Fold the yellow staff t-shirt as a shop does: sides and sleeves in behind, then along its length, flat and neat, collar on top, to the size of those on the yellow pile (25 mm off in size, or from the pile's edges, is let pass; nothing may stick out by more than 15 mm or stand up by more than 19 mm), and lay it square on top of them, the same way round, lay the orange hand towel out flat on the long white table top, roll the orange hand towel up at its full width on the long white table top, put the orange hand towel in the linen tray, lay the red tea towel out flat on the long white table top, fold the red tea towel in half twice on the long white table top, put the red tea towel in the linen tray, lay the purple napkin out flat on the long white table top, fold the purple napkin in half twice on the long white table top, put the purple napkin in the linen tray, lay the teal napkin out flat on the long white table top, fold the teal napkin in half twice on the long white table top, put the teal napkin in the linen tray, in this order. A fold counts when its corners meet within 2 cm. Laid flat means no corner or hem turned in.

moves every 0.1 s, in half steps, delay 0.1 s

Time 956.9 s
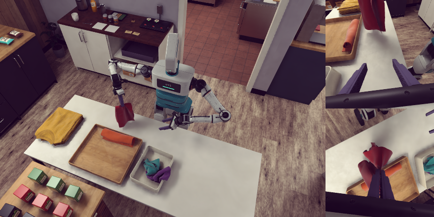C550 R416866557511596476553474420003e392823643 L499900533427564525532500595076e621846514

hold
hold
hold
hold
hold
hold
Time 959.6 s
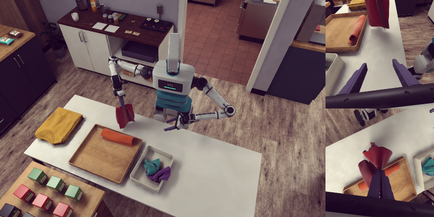C550 R418866554512596476556474421003e394813642 L510900531424564514519500598076e635845529

R484500528500508500500 B499500522
R485498530500508500500 B498500523
R483498530500508500500 L502500498500498500500 B498500523
R483500532500508500500 B499500523
R481500530500508500500 B499500524
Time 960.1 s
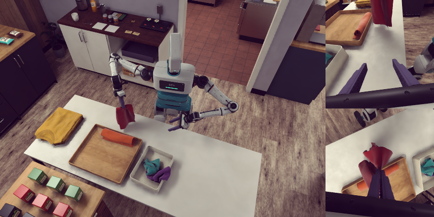C550 R418866553512596476557473422003e398807643 L518900530423564507509500600076e642845540

R481500530500510500500 L500500500 B499500524
R483500532500510500500 B499500523
R483500534502508500500 B499500522
R483498532502508500500e523498536 L498500500 B499500521
R483500530500510500500 L496500500500502500500 B499500520
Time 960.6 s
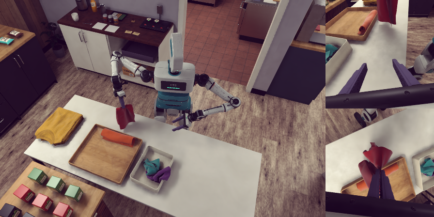C550 R419866553512596476557474422003e403804643 L525900530423564500500500600076e648845550

R483500530500508502500 B499500519
R484500528500506502500 L498500498 B499500518
R486500526500508500500 L498500500 B499500516
R486500524500508500500 L496500500500502500500 B499500514
R486500524500506500500 L494500500 B499500513
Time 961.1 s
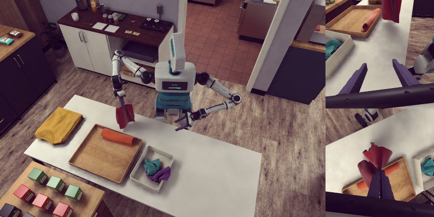C550 R418866554512596476556473421003e407803645 L530900531423564496495500600076e651846558

R488500520502504500500 B499500511
R490500518502504500500 L496500500500502500500 B500500509
R490500516500504500500 L494500500 B500500507
R492500512500504500500 L494500500500502500500 B500500504
R494498510500504500500 L496500500 B500500502
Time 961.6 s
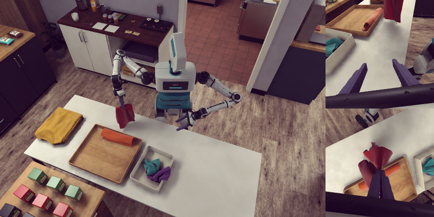C550 R417866555512596476555474421003e410802647 L531900531423564494493500600076e652846561

R496500510 L496500500500502500500
R498500506 L496500500
R498500504 L496500500
hold
hold
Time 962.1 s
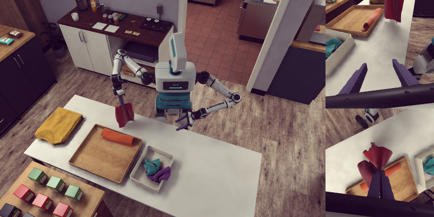C550 R417866557511596476554474420003e412803648 L531900531423564495494501600076e651847560

hold
hold
hold
hold
hold
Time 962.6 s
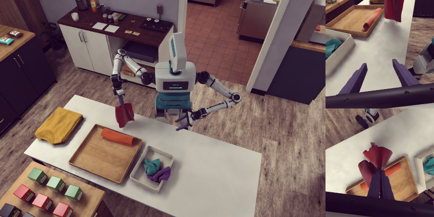C550 R417866557511596476554474420003e412803648 L531900531423564495494501600076e651847560

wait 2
R498498498
R486484488504496506500
R472470478508490512500
R468466473510488516500
R468466473508488516500
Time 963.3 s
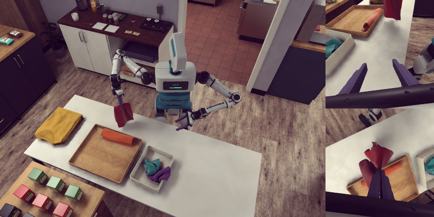C550 R412861553507598480559480422003e407800640 L531900531423564495494501600076e651847560

R468464473508490516500
R466466471508490516500
R459478465508490516500
R453488461508488516500
R451490459508488516500
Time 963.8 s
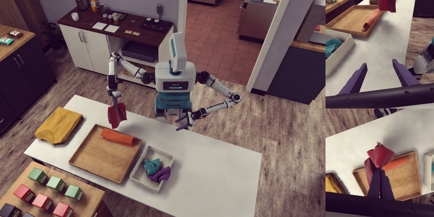C550 R402853545494599489569496427003e400797625 L531900531423564495494501600076e651847560

R451492459508488516500
R451492459508488516500
R449492459508490518500e487500442
R449490459508490518500e497486446
R451490457508488516500e499484448
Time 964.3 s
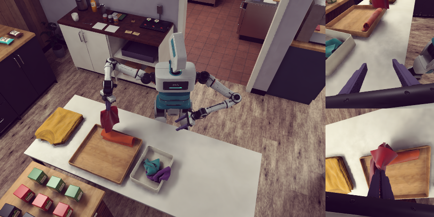C550 R388851534480598497575513436003e395797608 L531900531423564495494501600076e651847560

R449498453508488516500
R445504451506490516500
R447508449506490514500
R447506445506488514500
R447504445506488516500
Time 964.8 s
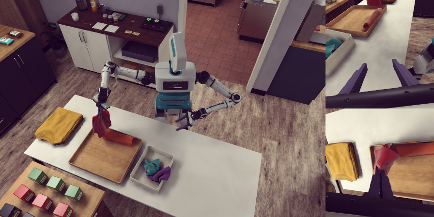C550 R374851521468595502579528445003e397792592 L530900531423564495494501600076e651846560

R445504447506490516500
R445506447506490514500
R447508447504490514500
R455512455504490512500
R463518463502492510500
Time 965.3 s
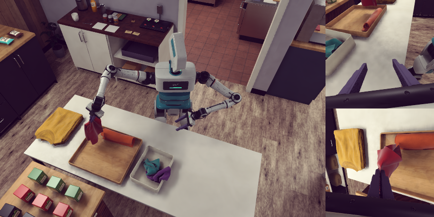C550 R359854506456590506579542455003e402788576 L531900531423564495494501600076e651846560

R465520467502494508500
R467520469502496508500
R469520467502496506500
R470522471502494506500
R476520480
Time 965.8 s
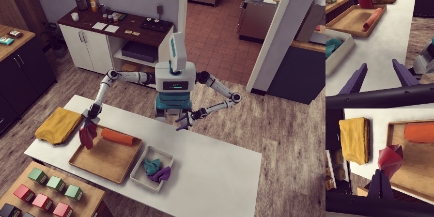C550 R350860498450587507578548460003e406792564 L531900531423564495494501600076e651846560

R486520490
R490518494
R490518496
R490518496
R492518496
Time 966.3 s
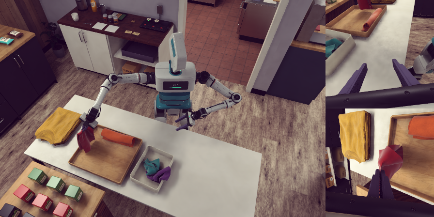C550 R346865495449586506578549461003e406795561 L531900531423564495494501600076e651846560

R494512496
hold
hold
hold
hold
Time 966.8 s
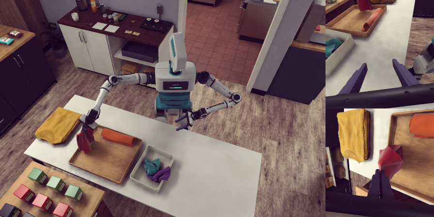C550 R345867495449586506578549461003e406796560 L531900531423564495494501600076e651846560

hold
hold
hold
hold
hold
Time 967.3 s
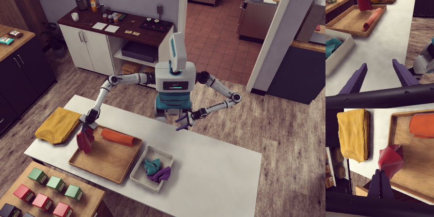C550 R345867495449586506578549461003e406796560 L531900531423564495494501600076e651846560

hold
hold
hold
hold
hold
hold
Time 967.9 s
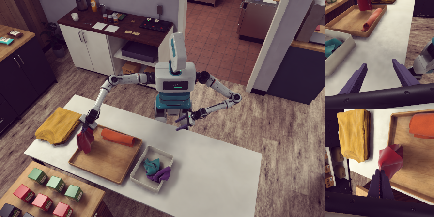C550 R345867495449586506578549461003e406796560 L531900531423564495494501600076e651846560

hold
hold
Re494510504
Re486522508
Re482526510
Re484526508
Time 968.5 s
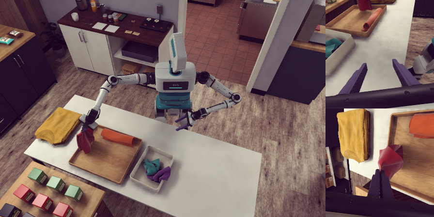C550 R345867495449586506578549461003e404800562 L531900531423564495494501600076e651846560

Re486528506
Re488528506
Re490526504
Re490526504
Re490526504
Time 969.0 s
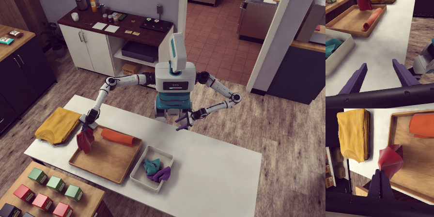C550 R345867495449586506578549461003e400807563 L531900531423564495494500600076e651847560

Re492524502
hold
Re498512500
hold
hold
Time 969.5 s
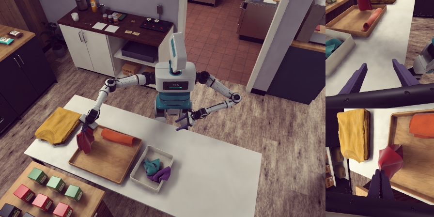C550 R345867495449586506578549461003e399811564 L531900531423564495494500600076e651847560

hold
hold
hold
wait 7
R500500502
R498500504 B500500502
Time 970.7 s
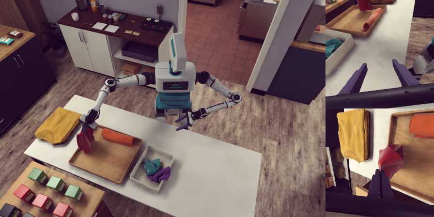C550 R345867495449586506578549461003e399811564 L531900531423564495494501600076e651847560

R496500506500502500500 L502500500 B500500504
R496498506 L504500500500498500500 B500500506
R494498508500502502500 L504500500 B500500507
R490500512500502502500 L504500502 B499500509
R488500518500502500500 L504500502500498500500 B499500511
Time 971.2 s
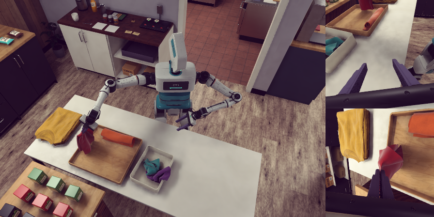C550 R346867493449586506578549462003e400811562 L533900531423564493491501600076e653846564

R486498522500504500500 L506500500 B499500513
R482500524500504500500 L506500500 B500500514
R480500526500504500500 L504500500500498500500 B500500516
R477500532500506500500 L504500500 B499500517
R475498538502506500500 L504500502 B499500518
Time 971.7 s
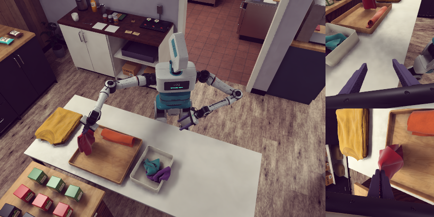C550 R348867490449586504579549463003e400812561 L538900532424564487484501599076e656846573

R473500542502508500500 L504500502 B499500520
R473500540500508500500 L502500500500498500500 B499500521
R469500545500508502500 L502500500 B499500522
R465500549500508502500 L502500500 B499500522
R465500551500508500500 L502500500 B499500523
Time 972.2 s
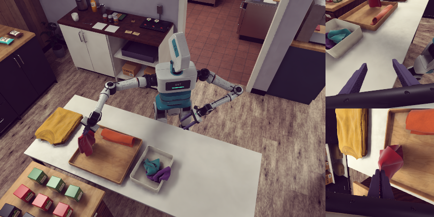C550 R349867488448586504579549464003e400815559 L545900534426564480475501597076e659846585

R465500553500508500500 L502500500 B499500523
R463500553502508500500 B499500524
R461500555502510500500 L502500500 B499500524
R461500555500510500500 B499500524
R461500557500510502500 B499500523
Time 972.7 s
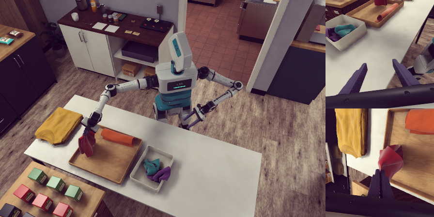C550 R350867487449586504580549464003e400821558 L553900537428564474466501594076e661845598

R461498557500510502500 B499500523
R461500557502510500500 B499500523
R461500555502508500500 B499500522
R463500553500508502500e489520530 L498500500 B499500521
R465500553500510502500 B499500520
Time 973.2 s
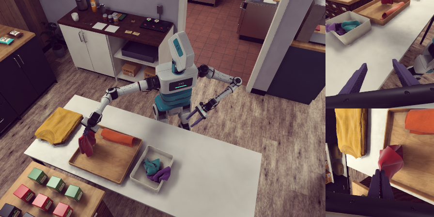C550 R350867487449586504580549464003e401829556 L559900540430564467458501591076e662845610

R465500551502510500500 L498500500 B499500520
R467500547500508500500 B499500519
R467500545500508502500 L498500498 B499500517
R469500545500508502500 L496500498500502500500 B499500515
R471500542502506500500 L496500498 B499500514
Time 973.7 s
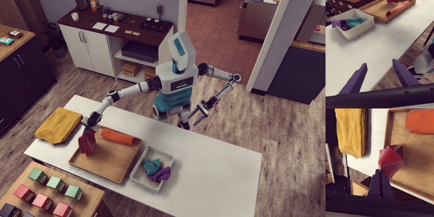C550 R349867489449586504579549463003e404834555 L564900542433564463452501588076e661845619

R473500538502506500500 L496500498 B499500512
R477500532500506500500 L496500498500502500500 B500500510
R478500528500506500500 L496500498 B500500509
R482498524 L496500498 B500500507
R486498522500504502500 L496500498500502500500 B500500505
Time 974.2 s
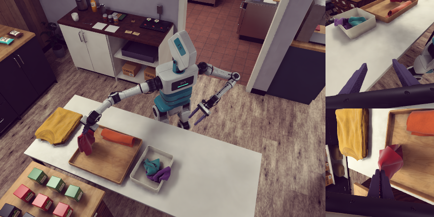C550 R348867491449586505579549463003e405837554 L566900544434564461450501586076e661846623

R488500518 L496500498 B500500503
R490500512 L498500498
R492500510502502500500 L496500498500502500500
R494500508
R498500504
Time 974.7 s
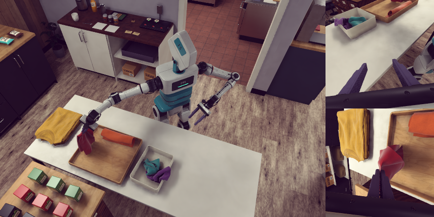C550 R346867494449586506578549462003e405838554 L565900543433564462451501587076e660846622

hold
hold
hold
hold
hold
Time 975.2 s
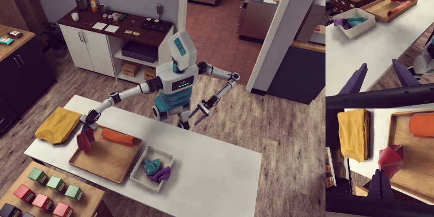C550 R346867494449586506578550462003e405839555 L565900543433564462451501587076e660846622

hold
hold
hold
hold
hold
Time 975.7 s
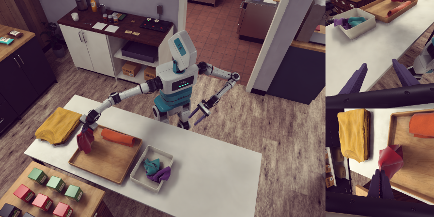C550 R346867494449586506578550462003e405839555 L565900543433564462451501587076e660846622

hold
hold
hold
hold
hold
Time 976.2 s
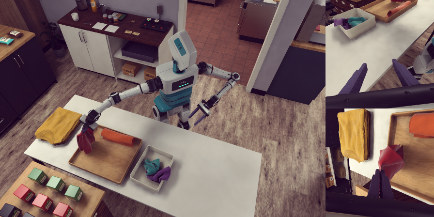C550 R346867494449586506578550462003e405839555 L565900543433564462451501587076e660846622

hold
hold
hold
hold
hold
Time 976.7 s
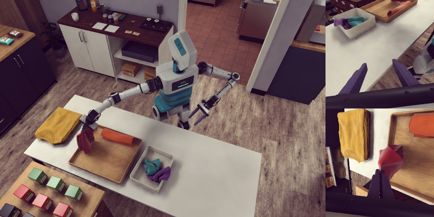C550 R346867494449586506578550462003e405839555 L565900543433564462451501587076e660846622

hold
hold
hold
hold
hold
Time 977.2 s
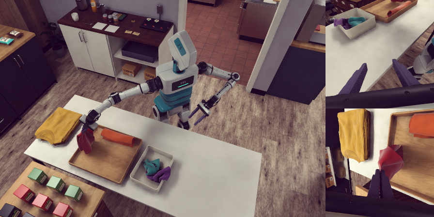C550 R346867494449586506578550462003e405839555 L565900543433564462451501587076e660846622

hold
hold
R510508496
R520518492502500500500
R524522490504500498500
R524522490
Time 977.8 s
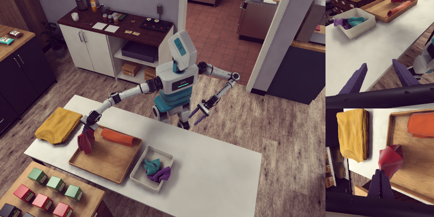C550 R348870493449585507578550462003e405839555 L565900543433564462451501587076e660846622

R522522488502500498500
R522522488
R528518488502500498500
R534518487502500498500
R536516485502500498500
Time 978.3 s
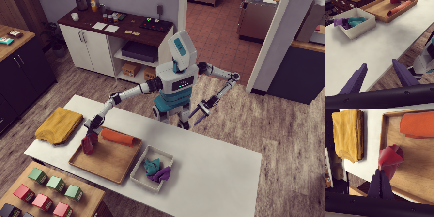C550 R355876489450586509578550463003e406839553 L565900543433564462451501587076e660846622

R534516485504500498500
R534516483
R536516483502500498500
R534514485
R532512487
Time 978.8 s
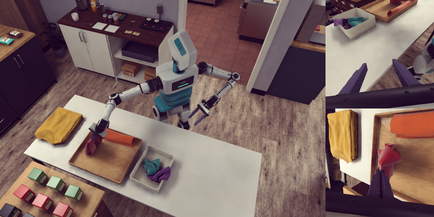C550 R365880485451586512579550464003e406837550 L565900543433564462451501587076e660846622

R532512487502500498500
R532512487
R532512487
R532514487
R530514488
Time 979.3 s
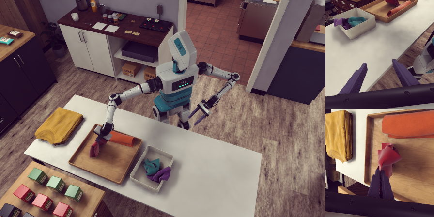C550 R374884482451586513579550464003e407835548 L565900543433564462451501587076e660846622

R530514488
R530516490502500498500
R530520490
R530522490500498498500
R530522490500498496500
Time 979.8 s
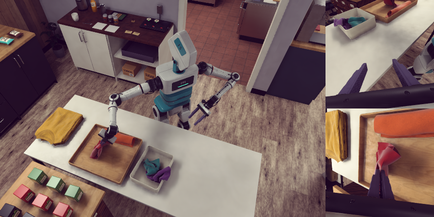C550 R382888478452587513579550465003e408832544 L565900543433564462451501587076e660846622

R530522490
R530522488500500498500
R530524488500500498500
R530522488500500496500
R530522488
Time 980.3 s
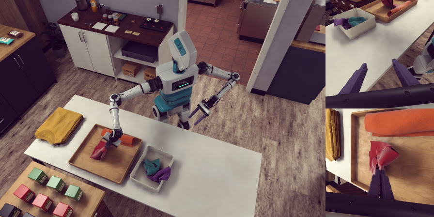C550 R390895475453587513580548465003e410827540 L565900543433564462451501587076e660846622

R528522490
R518514494500500498500
hold
hold
hold
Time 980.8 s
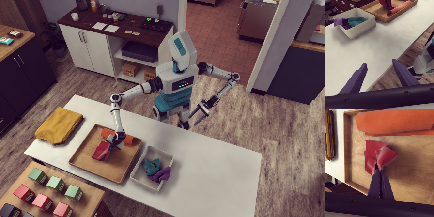C550 R395899473455588513581547465003e411825537 L565900543433564462451501587076e660846622

hold
hold
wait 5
R490482504496502498500 L508500504500500500495
R480466506492506496500 L518500508500500500491
R478462510492508494500 L520498512
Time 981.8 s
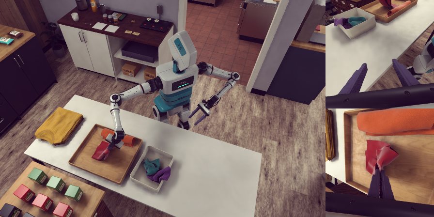C550 R393895474457590511581544462003e410829541 L567900544433564462451501587067e661846624

R478464510492508496500 L520498510500500500495
R476464508492508498500 L520500508
R474462508492508498500 L520500510500500500495
R474462510492508496500 L520500510
R476464510490510496500 L520500510
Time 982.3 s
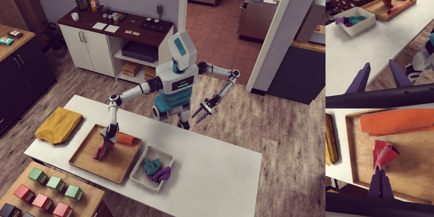C550 R386885477462592507580537453003e408836546 L572900547433564462451501587057e662843630

R484466508486512496500e494512516 L522500510
R490468508484514494500 L520498510
R492470508484516492500 L520498510
R492470506482516490500 L520500510
R492468504482516492500 L520500510
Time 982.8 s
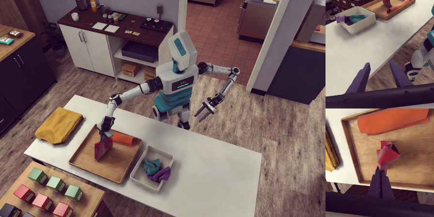C550 R383876479468595497575523437003e407840551 L578900550433564462451501587057e662841636

R494468506482516492500 L520500510
R492468506482516492500 L520500510
R492468506482516490500e496500514 L520500510
R492468504484516490500e494492516 L520500510
R494470504482518492500e494496516 L520498510
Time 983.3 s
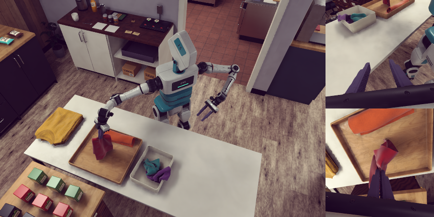C550 R381867480475596484565504424003e406842554 L584899552433564462451501587057e662838641

R498476506480518492500e494506522 L520500510
R502482508480518490500e496510526 L520500508
R502484508480518488500e498516524 L520500510
R504484508478518488500e498518526 L520500510
R504484510480518490500e498518528 L520500510
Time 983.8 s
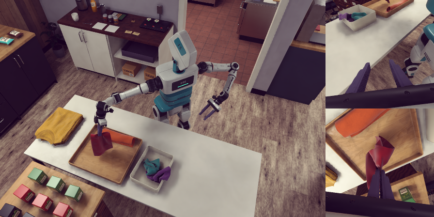C550 R381861483480593469550483415003e405846561 L589899555433564462451501587057e661836646

R504482508480518490500e500518526 L520500510
R504484508478520490500e504522522 L520500510
R504484508478520488500e504522526 L520500510
R502482508480518488500e500516528 L520500510
R502482508480518490500e502518526 L520498508
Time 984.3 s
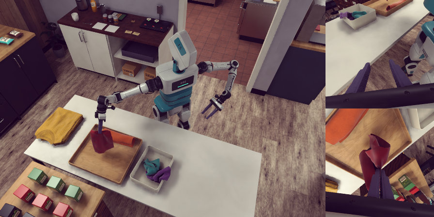C550 R382857485482587454532461414003e406850568 L595899557433564462451501587057e661834650

R504482508478518490500e506524522 L522498508
R504484508478518488500e506522526 L520498510
R504488510478518488500e507520534 L518500510
R506492512478518490500e511526532 L520500510
R508494512478520490500 L520500510
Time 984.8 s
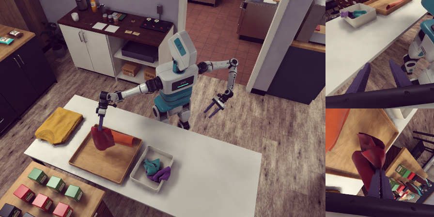C550 R383853488480577440512441420003e408857576 L601899560433564461451501587057e660831654

R506494510478520488500 L520500510
R506494510478518488500 L520500510
R506494512478518488500 L520500510
R508494512478518488500 L520500510
R508494512480518490500 L520500510
